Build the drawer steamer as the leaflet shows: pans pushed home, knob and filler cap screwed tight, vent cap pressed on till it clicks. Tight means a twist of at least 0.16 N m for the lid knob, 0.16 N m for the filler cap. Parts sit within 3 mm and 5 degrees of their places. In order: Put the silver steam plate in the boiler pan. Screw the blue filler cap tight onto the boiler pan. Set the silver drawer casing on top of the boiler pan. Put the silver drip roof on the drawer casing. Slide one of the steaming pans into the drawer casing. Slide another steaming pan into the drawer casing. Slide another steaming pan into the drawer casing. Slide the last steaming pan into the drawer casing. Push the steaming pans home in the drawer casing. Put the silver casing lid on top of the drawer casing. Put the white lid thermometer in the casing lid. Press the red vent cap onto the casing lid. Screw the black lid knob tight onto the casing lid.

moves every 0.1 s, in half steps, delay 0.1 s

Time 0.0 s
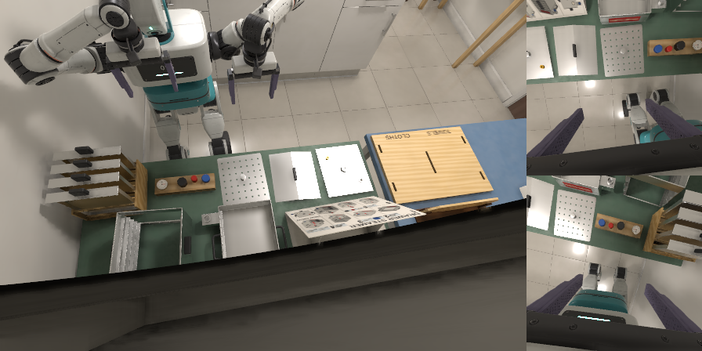C567 R422664390500600500403501477128e356632380 L501678400500600500403500476128e530627467

hold
L505502497498500500500
L513506491496500499500
L528510478492500498500
L546516466486500497500
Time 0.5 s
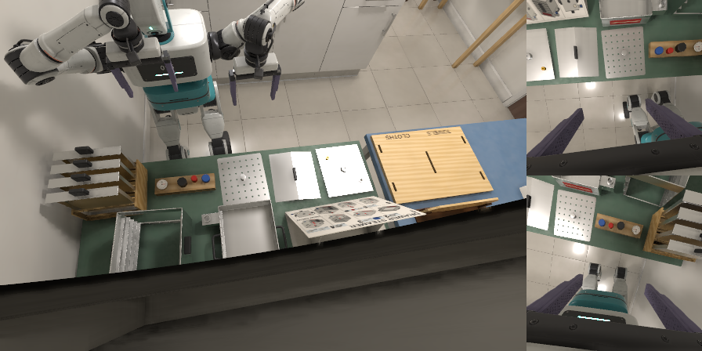C567 R421664390501600500403501477128e356632380 L504680397501600496403500476128e532628468

L560520457481500495500
L570524450479500495500
L576524445477500494500
L578526443475500494500
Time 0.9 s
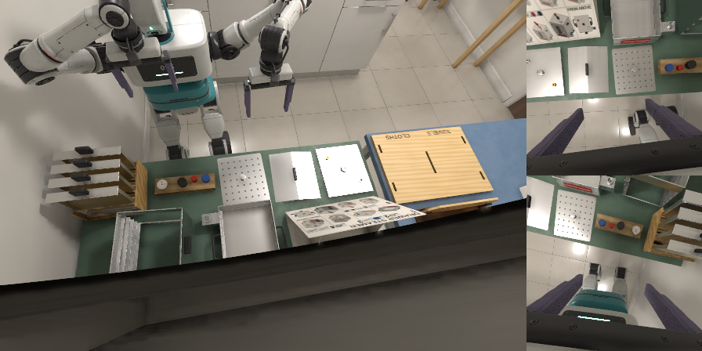C567 R421664390501600500403501477128e356632380 L519685387504598481403499476128e537635469

L580528444475500492500
L578528443477500492500
L578528445477500494500
L578528445475500494500
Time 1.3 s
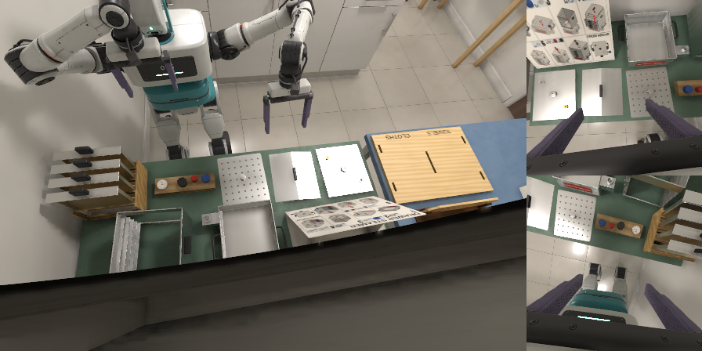C567 R421664390501600500403501477128e356632380 L539692373509592462403499477128e543643471

L576530445475500492500
L572530444475500492500
L573530446477498494500
L576526445475498494500
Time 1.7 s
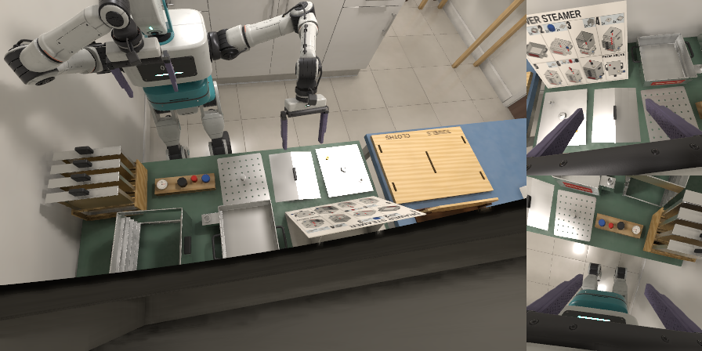C567 R421664390501600500403501477128e356632380 L553698362512585448403500476128e547651471

L576526445475500494500
L578524445475500494500
L578522445475500494500
L577522447475500494500
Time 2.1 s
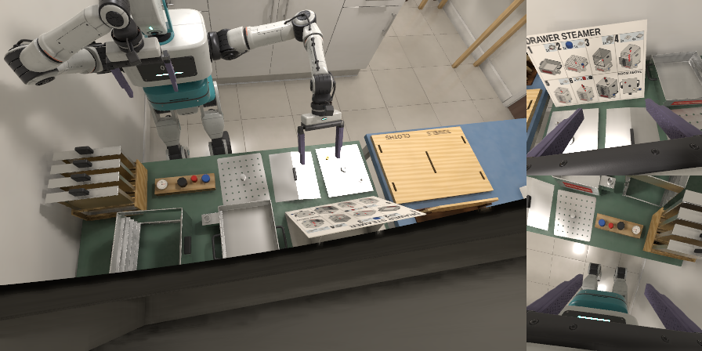C567 R422664390501600500403501477128e356632380 L571704350515573434403499477128e549657468

L572520452477500494500
L564516458479498493500
L549510467483498494500
L531506477488500497500
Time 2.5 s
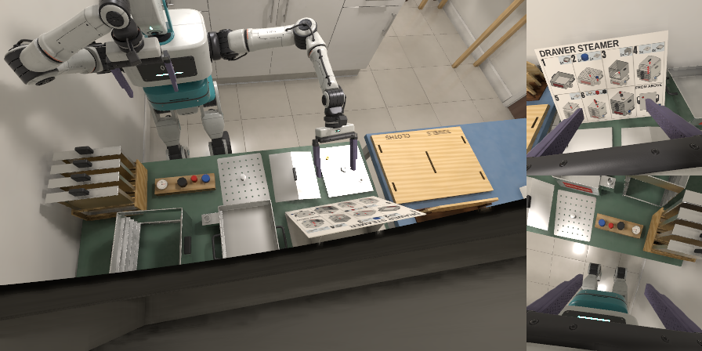C567 R422664390500600500403501477128e356632380 L585708340519561423403500476128e550661463

L516502487
hold
hold
hold
hold
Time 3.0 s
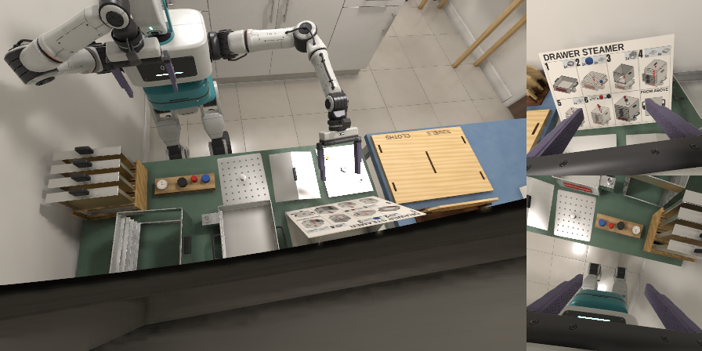C567 R422664390500600500403500477128e356632380 L586708339519560422403500476128e550662462

hold
L502500500
L505500503500498500500
L508498510
L513496516500496502500
L517494521500494502500
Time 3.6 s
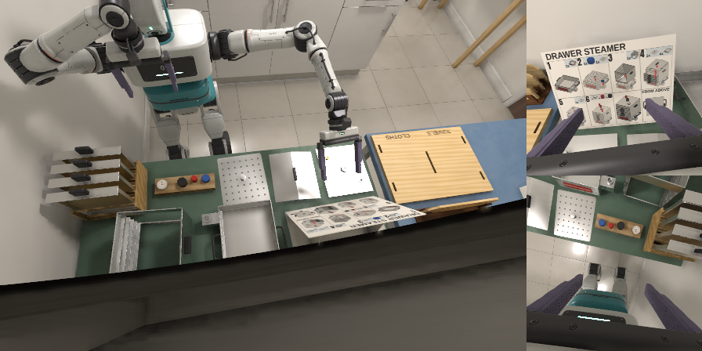C567 R421664390500600500403501477128e356632380 L588708341520560423403500475128e550662464

L520494526500494500500
L521498530500494502500
L523498532499492504500e502506523
L524498535501492504500
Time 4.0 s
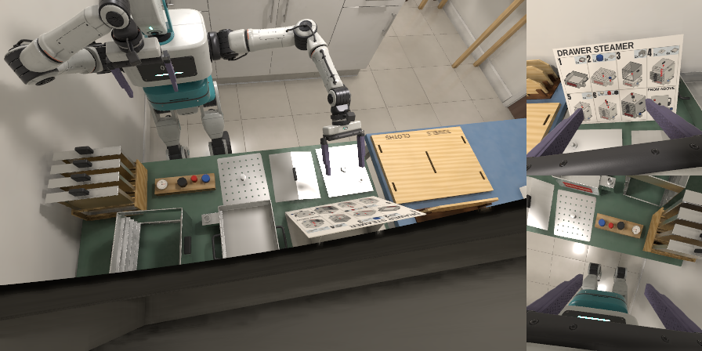C567 R421664390500600500403501477128e356632380 L592707347523560423405498470128e551664469

L523500539501492504500
L523506541501490504500e501514529
L521510540499490506500
L517512537498490508500e501522529
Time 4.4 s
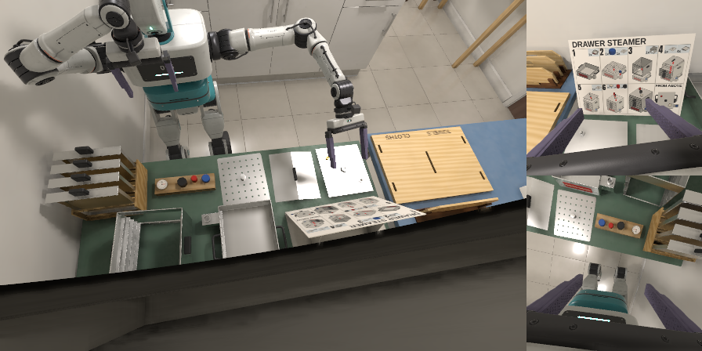C567 R422665390500600500403501477128e356632380 L598707355526561425407495464128e551668476

L512518536500492510500
L507518531500492510500e501528521
L500526527501494513500
L491526518499496512500
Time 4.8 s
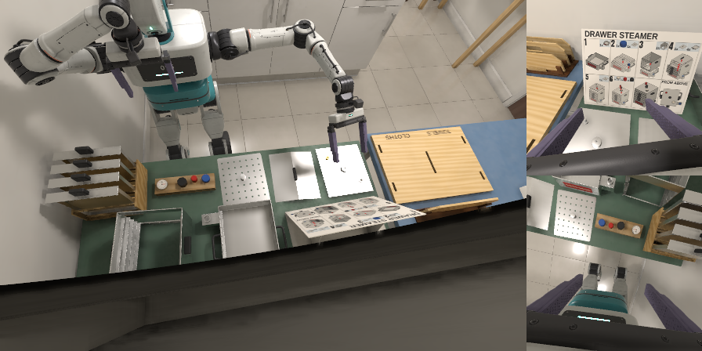C567 R421664390500600500403501477128e356632380 L600712363525563426410486458128e552675481

L483530510499496512500
Re500498500 L475530500499498514500e500534502
L466526489499500514500e499538498
L456522477499502512500e499544487
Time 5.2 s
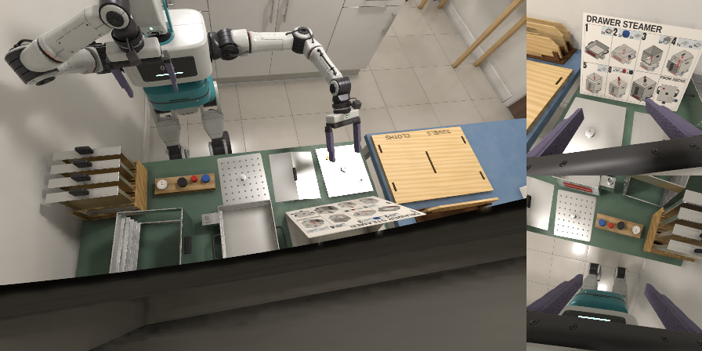C567 R422664390500600500403500476128e355632379 L595717364521564426413478456128e552685482

L448524468499504512500
L436518459499506512500
L427512453499510512500e499540465
L417506446499512512500e498532458
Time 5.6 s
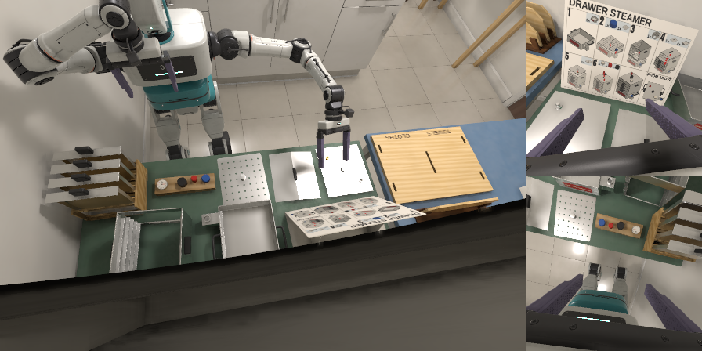C567 R422664390500600500403500477128e355632379 L582722356512565425414469460128e551694475

L407504444501512513500e498526452
L395504443503514513500e497520446
L387504447507516514500e496514443
L382502452509516515500e494504441
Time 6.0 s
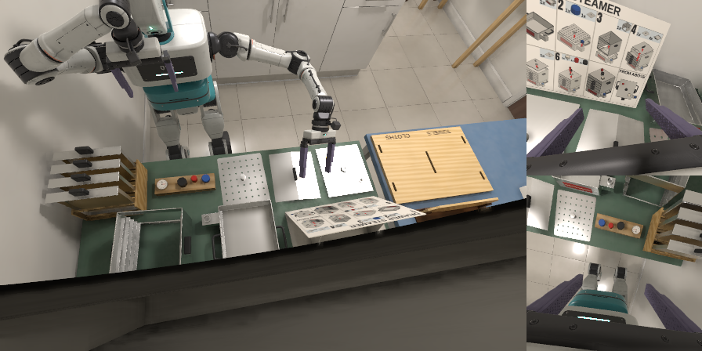C567 R422664390500600500403500477128e356632380 L557723343496568427414461469128e551699463

L379500457510518511500e494496441
L379498466513518507500e492488440
L385494473513518505500e492482440
L391490481514516501500e491476444
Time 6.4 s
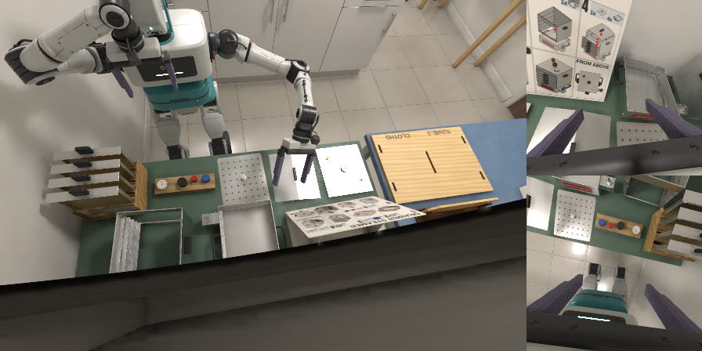C567 R421664390500600500403500477128e356632380 L530723335482574435412458476128e549697449

L400490487513514497500e489470446
L411488492514514495500e488464450
L422488499513512491500e487462453
L433488504513510489500e486458457
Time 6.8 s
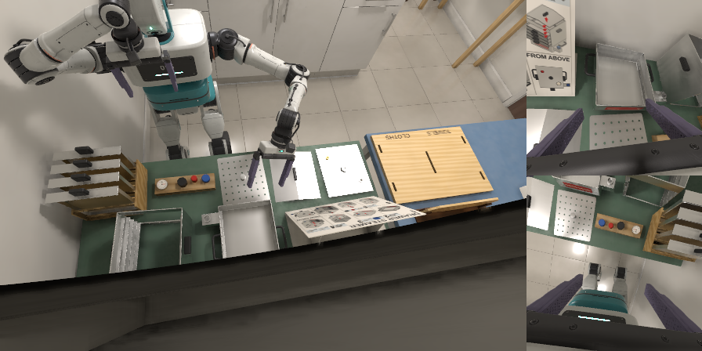C567 R421665390500600500403500477128e356632380 L512721333480580444409463481128e546689438

L445488507512508486500e485456461
L457488508512506486500e486456466
Re500500502 L465488510510504486500e484454471
L472488512508502484500e485454478
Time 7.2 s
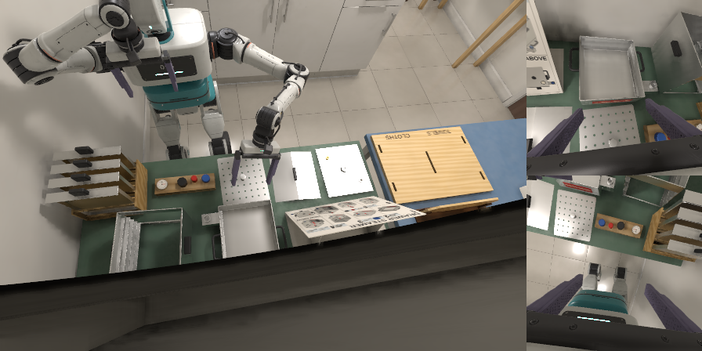C567 R421665390500600500403500477128e355632380 L501718334486587452405475483128e543679430

L481488512508502484500e484458480
L489488512508500485500e485462484
L494488509505498487500e488462489
L498490510503498486500
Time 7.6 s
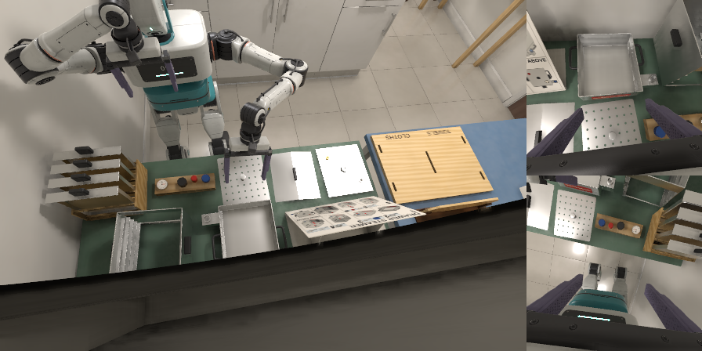C567 R421664390500600500403500476128e356632380 L497715337497590457402488482128e539670427

L498490508503498486500e489470493
L500494506505498489500
L501492504502500492500e493478496
L503494505501498494500
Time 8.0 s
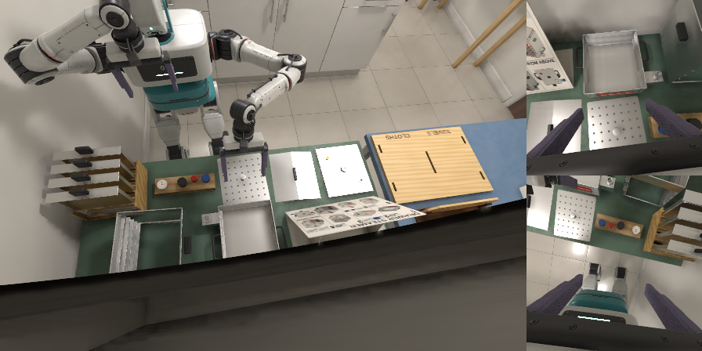C567 R421664390500600500403501476128e355632380 L497713339506591459402498480128e537664425

L503496505501498496500
hold
hold
hold
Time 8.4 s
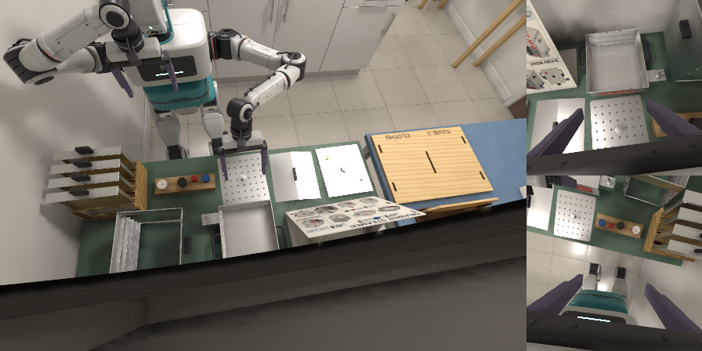C567 R422664390500600500403500477128e355632380 L497713339508591460402500480128e537663425

L499512506504500501493
L499528512510500502473
L499552522518502502500
L496572534526502504460e496516491
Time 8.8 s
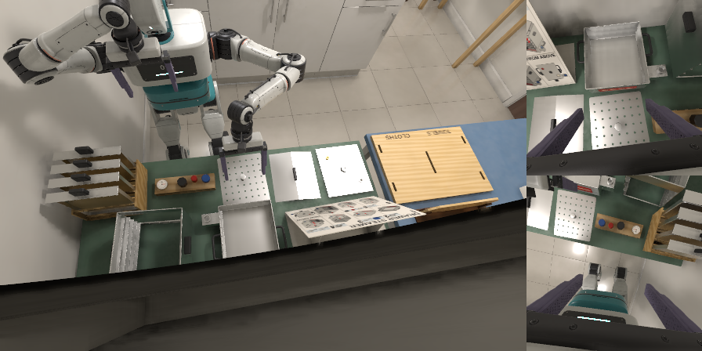C567 R421664390500600500403501477128e355632380 L497719342507594467402500480128e537666424

L494584540529500507460
L494586542529500507460
L495584544530500505470
L496576542528502505463
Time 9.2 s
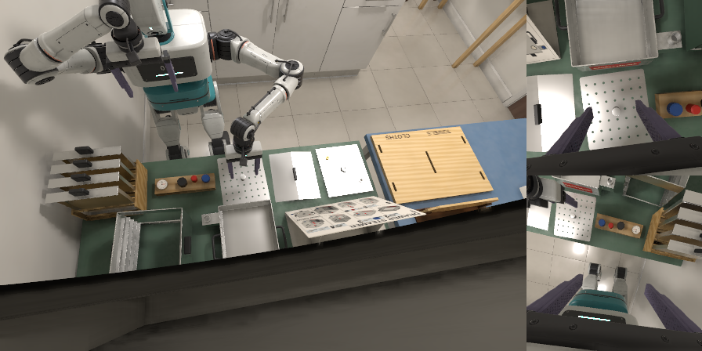C567 R422664390500600500403501477128e356632380 L496738352502599489402500480088e536672421

L497554530519502505500
L498534518512500503500
L498516508506500501500
hold
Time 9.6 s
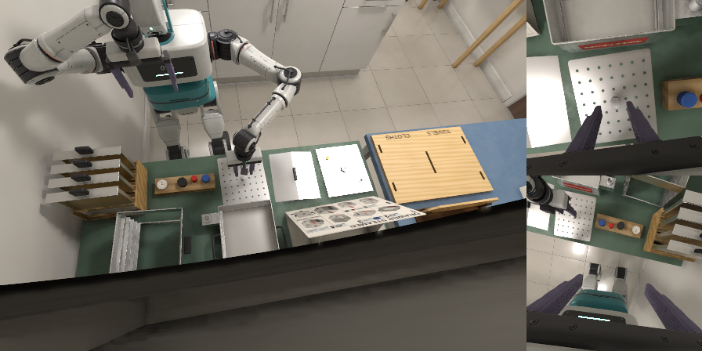C567 R422664390500600500403500477128e356632380 L495747356500600500402500481051e535676420

hold
L498506500
L496514499500500500494
L497528497e497506495
